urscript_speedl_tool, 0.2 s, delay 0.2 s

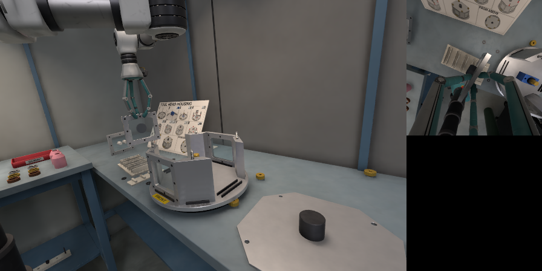R -279 82 778, 0 100 0, 59 1 -81, 19, tips 0 -12 202, 16 7 201, -16 7 200. Base. Camera 328, -3 25 97, 99 10 0

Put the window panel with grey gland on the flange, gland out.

speedl(in_tool([0.105, 0.240, -0.045, -0.01, 0.01, 0.12]), a=5)
rq_move(250)
set_thumb([0.000, 0.000, 0.000])
set_index([0.000, 0.000, 0.000])
set_middle([0.000, 0.000, 0.000])
set_base([0.000, 0.000, 0.00])
